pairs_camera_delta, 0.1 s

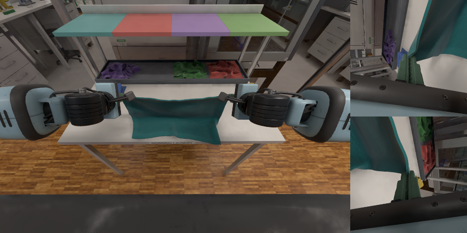R 224 -77 500, 1 -29 96, 0 -96 -29, 2. L -214 -80 500, 0 -29 96, 0 96 29, 3. Base. Head 0 52. Camera 1336, 0 -62 -78

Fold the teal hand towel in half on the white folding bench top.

R: position x=+1 y=-39 z=-5 rotation rx=-2.3 ry=+0.0 rz=+0.0 grip=-2 | L: position x=+0 y=-37 z=-4 rotation rx=-2.2 ry=+0.0 rz=+0.0 grip=-2 | base forward=+0 left=+0 turn_left=+0.0 | head pan=+0.0 tilt=-0.1
